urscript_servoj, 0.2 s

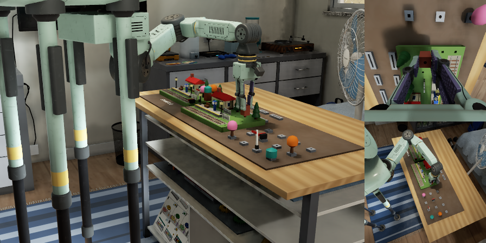R joints -27 105 82 122 73 88 11, 546 -239 92, 0 -1 -100, -95 30 0, 23. Torso joints 619. Base. Camera -673 -1133 478, 68 67 -29, 70 -71 0
servoj([-0.4649, 1.8288, 1.4295, 2.1277, 1.2770, 1.5432, 0.1980])
rq_move(205)
set_torso([0.619])
set_base([0.000, 0.000, 0.0000])

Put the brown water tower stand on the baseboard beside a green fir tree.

servoj([-0.4943, 1.8167, 1.4498, 2.1487, 1.2955, 1.5390, 0.2066])
rq_move(225)
